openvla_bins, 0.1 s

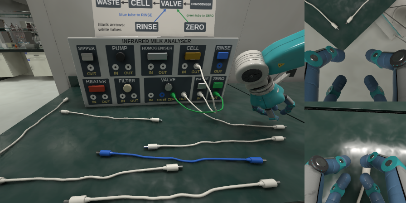R 410 36 421, 70 59 40, -40 78 -47, 22, tips 0 -18 123, 18 0 123, 0 18 123, -18 0 123. L -318 -119 94, 0 90 44, 100 -3 7, 40, tips 0 27 123, 27 0 123, 0 -27 123, -27 0 123. Base. Head -5 26. Camera 271, 0 -90 -44

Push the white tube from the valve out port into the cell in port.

128 128 128 128 128 128 44 128 128 128 128 128 128 128 128 128 128 128 128 128 128 128 128 128 128 82 128 128 128 128 128 128 128 128 128 128 128 128 128 128 128 128 128
